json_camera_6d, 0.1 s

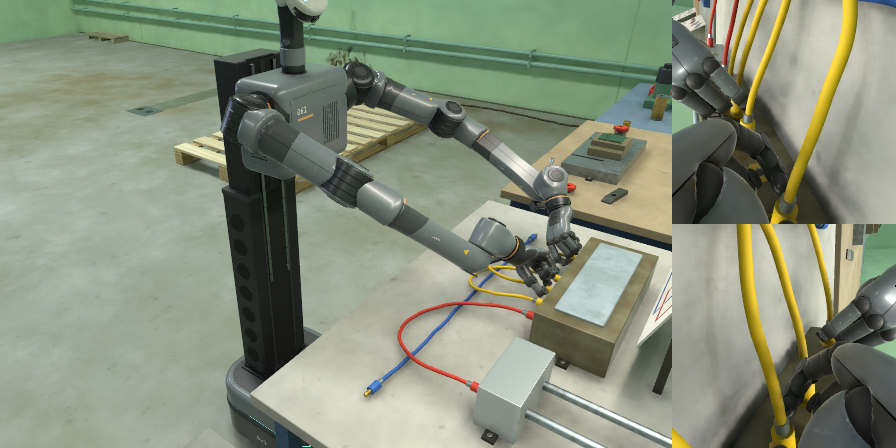R 512 159 1257, 57 81 -12, 60 -31 74, 11, tips 19 26 108, 25 61 109, 6 45 63, -14 43 56. L 625 93 1377, 59 80 0, 62 -46 63, 10, tips 18 -27 107, 25 -62 108, 6 -45 63, -14 -43 56. Base. Camera 795, -2 -88 -48
{"right": {"position": [0.512, 0.159, 1.257], "rotation": [-0.559, 0.493, 0.666, 0.601, -0.313, 0.736], "gripper": 0.011, "thumb": [0.019, 0.026, 0.108], "index": [0.025, 0.061, 0.109], "middle": [0.006, 0.045, 0.063], "ring": [-0.014, 0.043, 0.056]}, "left": {"position": [0.625, 0.093, 1.377], "rotation": [-0.508, 0.374, 0.776, 0.624, -0.461, 0.631], "gripper": 0.010, "thumb": [0.018, -0.027, 0.107], "index": [0.025, -0.062, 0.108], "middle": [0.006, -0.045, 0.063], "ring": [-0.014, -0.043, 0.056]}, "base": [0.000, 0.000, 0.000]}

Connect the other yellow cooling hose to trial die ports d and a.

{"right": {"position": [0.506, 0.150, 1.250], "rotation": [-0.551, 0.496, 0.671, 0.604, -0.317, 0.731], "gripper": 0.019, "thumb": [0.018, 0.022, 0.108], "index": [0.026, 0.072, 0.109], "middle": [0.006, 0.044, 0.069], "ring": [-0.014, 0.040, 0.062]}, "left": {"position": [0.621, 0.081, 1.375], "rotation": [-0.509, 0.383, 0.771, 0.621, -0.457, 0.637], "gripper": 0.018, "thumb": [0.018, -0.022, 0.108], "index": [0.026, -0.070, 0.109], "middle": [0.006, -0.043, 0.070], "ring": [-0.014, -0.041, 0.063]}, "base": [0.000, 0.000, 0.000]}
